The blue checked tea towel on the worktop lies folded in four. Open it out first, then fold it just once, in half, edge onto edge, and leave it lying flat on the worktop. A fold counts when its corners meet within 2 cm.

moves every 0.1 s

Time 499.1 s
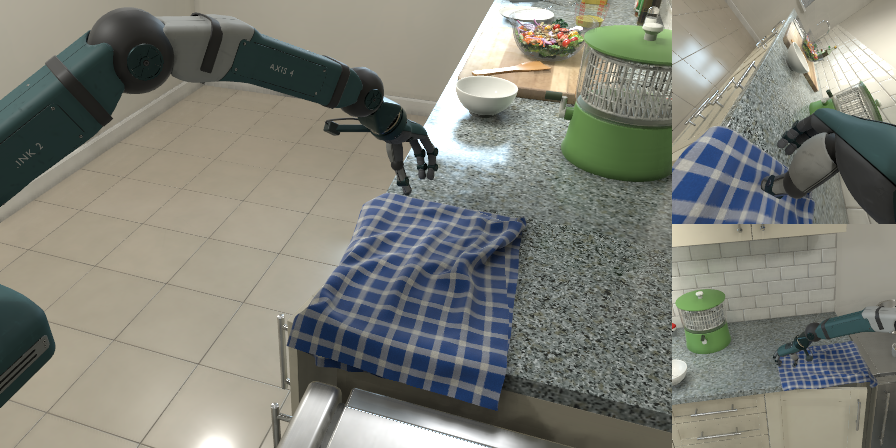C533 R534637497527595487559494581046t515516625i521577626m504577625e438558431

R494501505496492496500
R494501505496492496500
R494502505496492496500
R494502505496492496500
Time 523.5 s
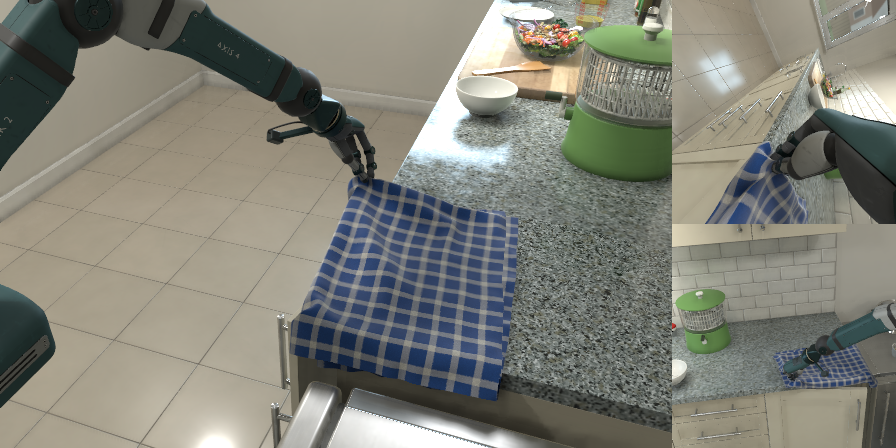C533 R511637502540591487537497593000t512541625i521550625m503550625e425544431

hold
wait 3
R503500499
R505500498500501500500
R506500497
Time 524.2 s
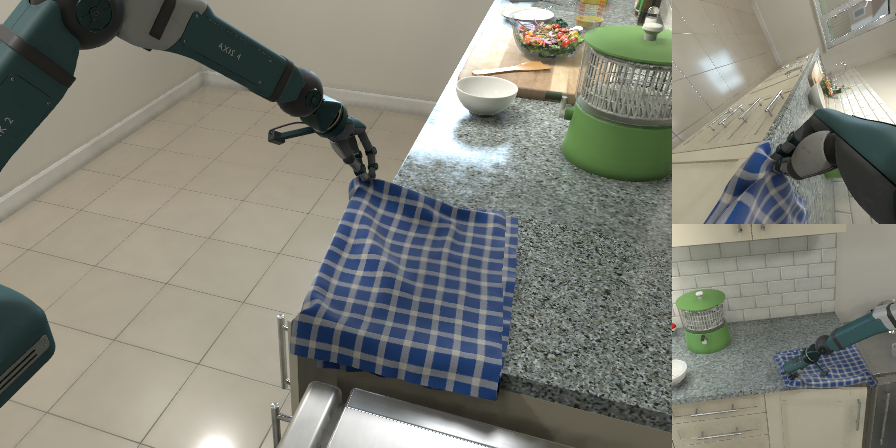C533 R512637502540591487537497593000t512541625i521550625m503550625e425545431

R506500497500501500500
R506500497
R505500497500501500500
R505500497
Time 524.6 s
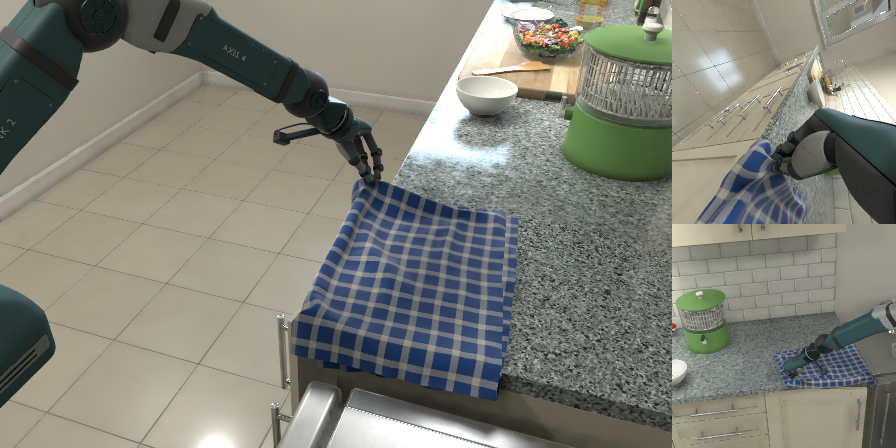C533 R514637501540591487538497592000t512541625i521550625m503550625e426546430

R505500497500501500500
hold
hold
hold
hold
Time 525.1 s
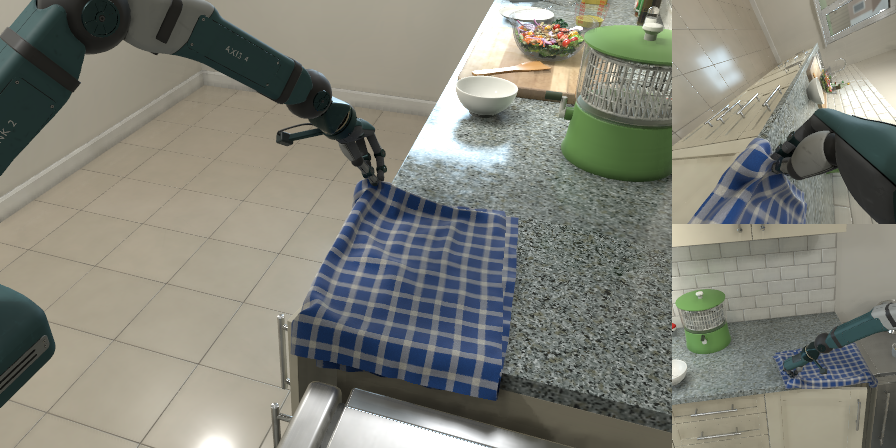C533 R515637500539591486539497592000t512541625i521550625m503550625e427546430

R503505501
R505510502
R506513504
R506511504
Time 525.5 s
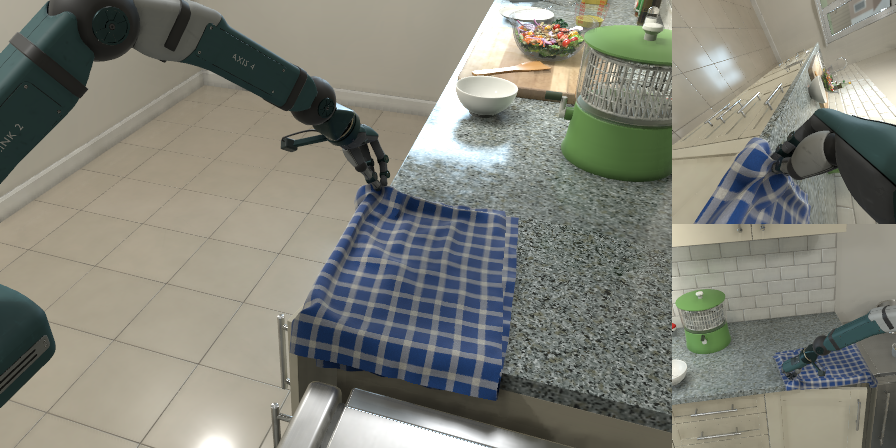C533 R517641501539591486539497592000t512541625i521550625m503550625e429549431

R505510504
R505510502
R503507501
hold
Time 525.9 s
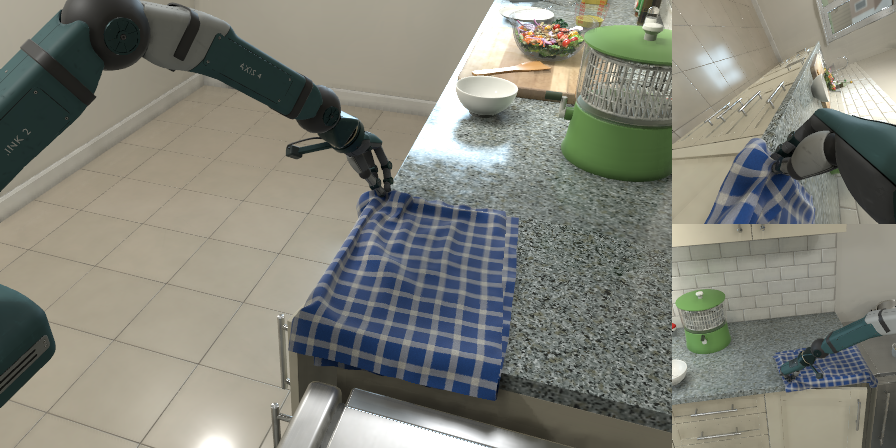C533 R519645502540591486539497592000t512541625i521550625m503550625e431552433

hold
R500501505
R501503508
R500503507
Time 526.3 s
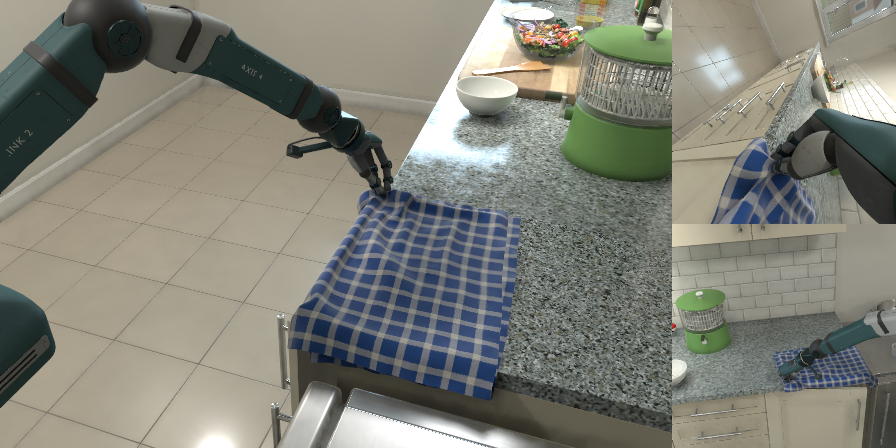C533 R519645504539591486539497592000t512541625i521550625m503550625e431553434

hold
hold
hold
hold
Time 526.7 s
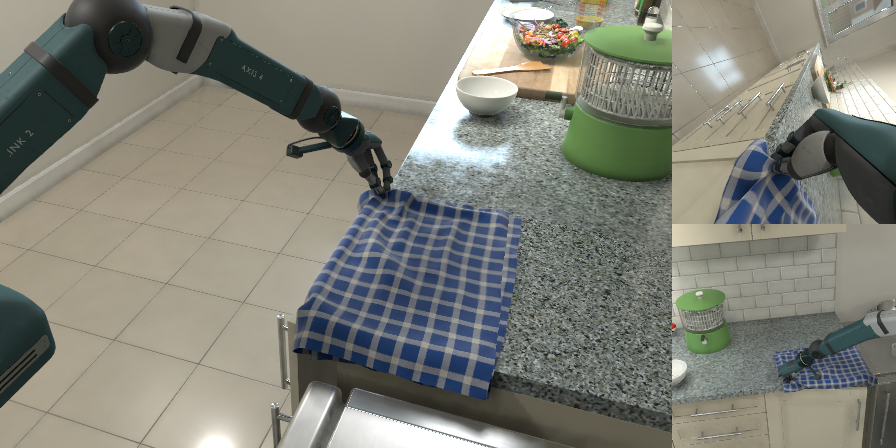C533 R519645504539591486539497592000t512541625i521550625m503550625e431553434

hold
R501499502t508541476i497474485m502487492
R501499504500499500500t506524488i498488493m501497496
R502499505t503496498i500510500m501514500
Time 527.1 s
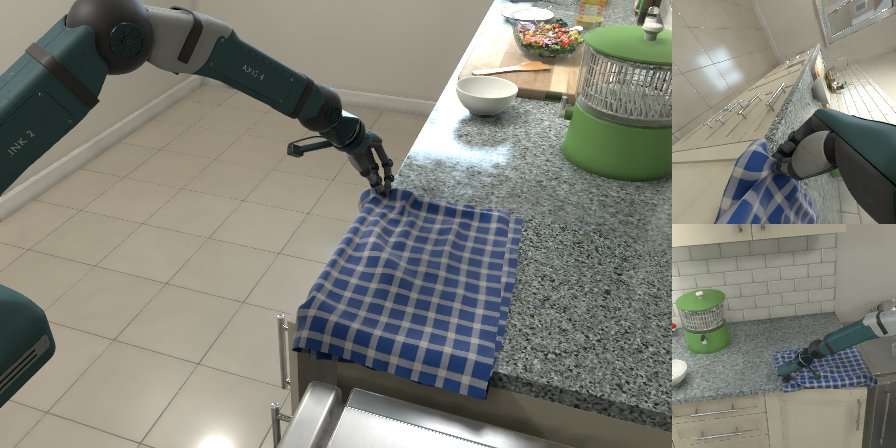C533 R519645505539591486538497592000t511542624i519551625m503552625e431554434

R502499505t503479500i501521500m500521500
R502499505t505476501i503522500m501521500
R502500505i502517500m501513500
Rt501493500i501507500m501504500
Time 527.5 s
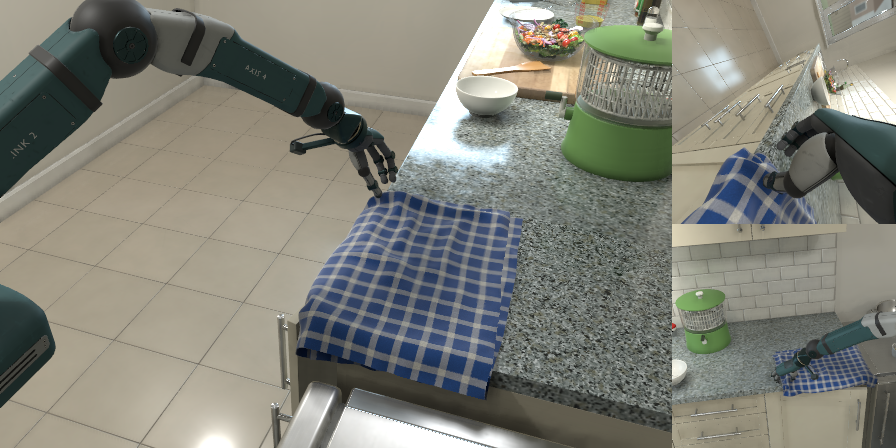C533 R520645507540591487538497592040t515519624i521574625m504575625e432555435

Rt500499500i500501500
Rt500501500
hold
hold
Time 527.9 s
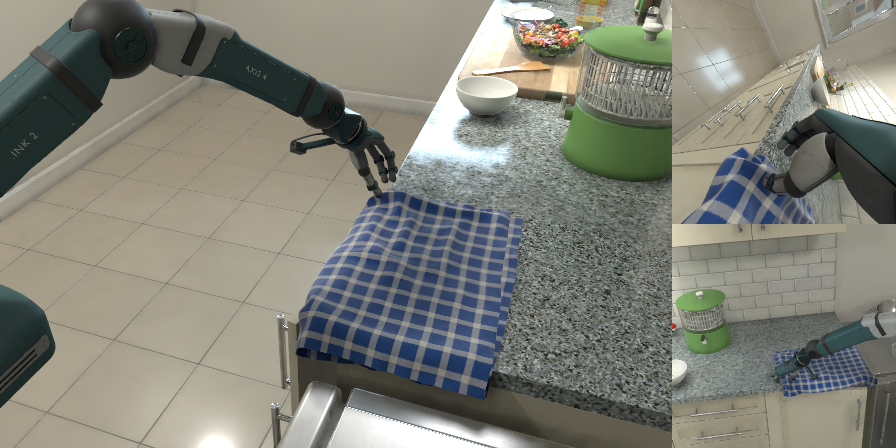C533 R520645507540591487538497592039t515519624i521574625m504574625e432555436

hold
hold
hold
R501489501499499499500
R504479500498498498500
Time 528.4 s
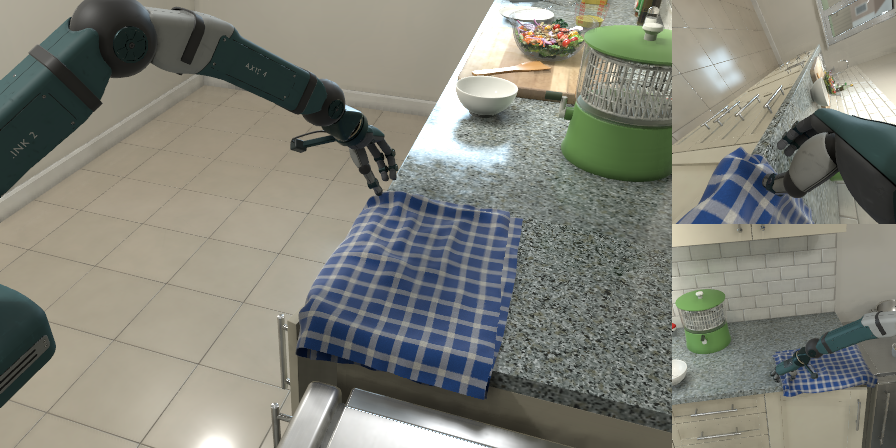C533 R520642507540590487537497593039t515520624i521574625m504574625e432555435

R514478496497498497500
R524485490496498497500
R535493485495498496500
R541497483495499496500
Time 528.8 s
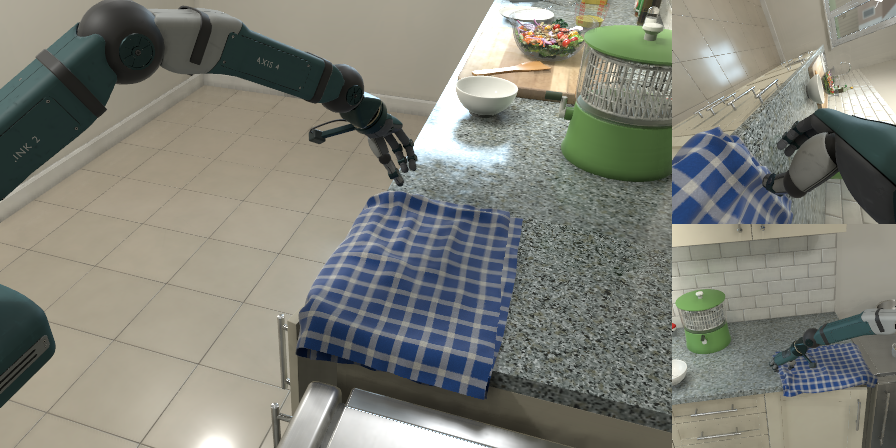C533 R531637503545587482534501594039t515520624i521574625m504574625e434556434

R543499483495499496500
R544499483495499496500
R543498483494498496500
R541498483494498496500
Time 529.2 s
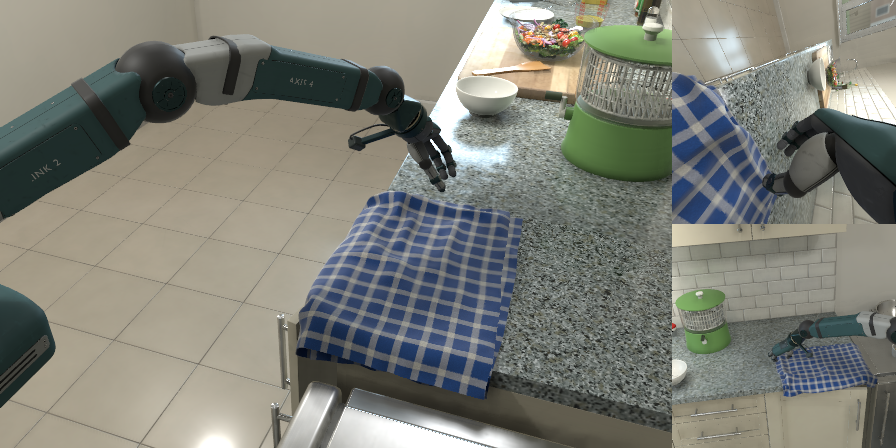C533 R549636496550584476533507594039t515520624i521574625m504574625e443569433

R537498485495498496500
R531499487497499497500
R518499492498500498500
R507499496
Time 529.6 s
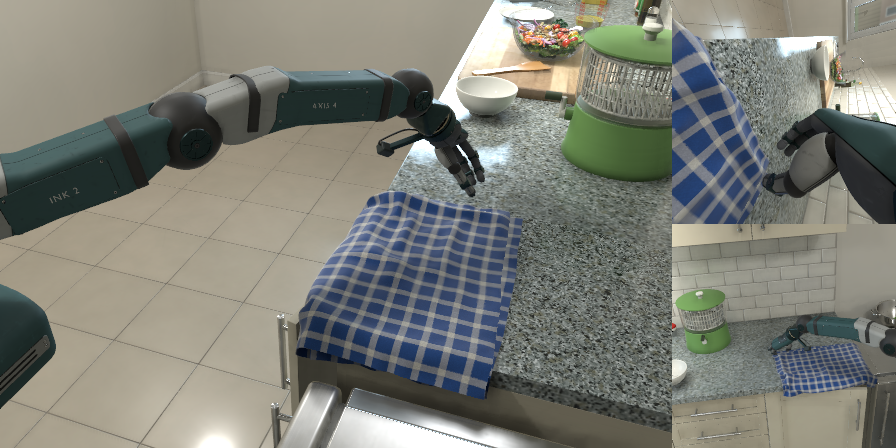C533 R559635492552581473532510594039t515520624i521574625m504574625e449584432

hold
hold
hold
hold
